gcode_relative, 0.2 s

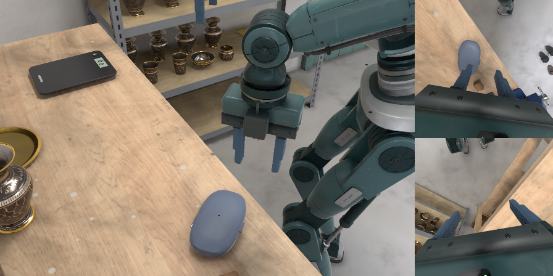R 442 36 211, 0 0 -100, 0 100 0, 110. L 234 493 159, 0 0 -100, -100 10 0, 50. Camera 183 968 594, 21 -74 -64, -97 -26 -1

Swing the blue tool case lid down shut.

M2
